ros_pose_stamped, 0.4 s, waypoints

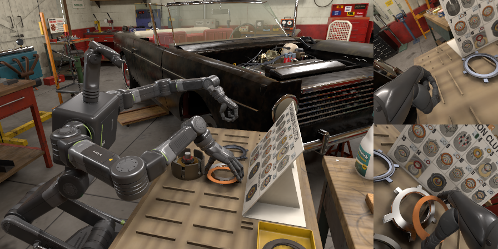R 616 -136 57, 2 -2 -100, 100 -6 2, 96, tips 15 -19 120, 21 112 121, 4 111 124, -12 107 122, -28 101 104. L 649 279 94, -4 -24 -97, -99 16 0, 0, tips 17 -41 106, 20 -50 107, 7 -44 68, -10 -42 60, -22 -41 54. Base. Camera 589 -1014 642, -11 91 -40, 99 11 -3
right_pose: {position: {x: 0.6160, y: -0.1363, z: 0.0570}, orientation: {x: 0.729, y: 0.685, z: 0.001, w: 0.015}}
right_gripper: {position: 0.0960}
right_thumb: {thumb_x: 0.0153, thumb_y: -0.0194, thumb_z: 0.1195}
right_index: {index_x: 0.0213, index_y: 0.1124, index_z: 0.1213}
right_middle: {middle_x: 0.0041, middle_y: 0.1110, middle_z: 0.1244}
right_ring: {ring_x: -0.0123, ring_y: 0.1068, ring_z: 0.1217}
right_little: {little_x: -0.0283, little_y: 0.1013, little_z: 0.1040}
left_pose: {position: {x: 0.6491, y: 0.2793, z: 0.0940}, orientation: {x: 0.642, y: -0.757, z: 0.079, w: 0.090}}
left_gripper: {position: 0.0000}
left_thumb: {thumb_x: 0.0173, thumb_y: -0.0411, thumb_z: 0.1059}
left_index: {index_x: 0.0198, index_y: -0.0496, index_z: 0.1070}
left_middle: {middle_x: 0.0069, middle_y: -0.0444, middle_z: 0.0677}
left_ring: {ring_x: -0.0097, ring_y: -0.0416, ring_z: 0.0601}
left_little: {little_x: -0.0215, little_y: -0.0406, little_z: 0.0543}
base: {forward: 0.0000, left: 0.0000, turn_left: 0.000}

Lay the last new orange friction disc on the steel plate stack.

right_pose: {position: {x: 0.6208, y: -0.1013, z: 0.0569}, orientation: {x: 0.728, y: 0.686, z: 0.003, w: 0.016}}
right_thumb: {thumb_x: 0.0137, thumb_y: -0.0131, thumb_z: 0.1213}
right_index: {index_x: 0.0210, index_y: 0.1055, index_z: 0.1240}
right_middle: {middle_x: 0.0040, middle_y: 0.1056, middle_z: 0.1253}
right_ring: {ring_x: -0.0125, ring_y: 0.1044, ring_z: 0.1222}
right_little: {little_x: -0.0283, little_y: 0.1012, little_z: 0.1042}
left_pose: {position: {x: 0.6491, y: 0.2793, z: 0.0939}, orientation: {x: 0.642, y: -0.757, z: 0.079, w: 0.091}}
left_thumb: {thumb_x: 0.0181, thumb_y: -0.0435, thumb_z: 0.1047}
left_index: {index_x: 0.0200, index_y: -0.0481, index_z: 0.1063}
left_middle: {middle_x: 0.0069, middle_y: -0.0441, middle_z: 0.0671}
left_ring: {ring_x: -0.0097, ring_y: -0.0415, ring_z: 0.0595}
left_little: {little_x: -0.0212, little_y: -0.0406, little_z: 0.0536}
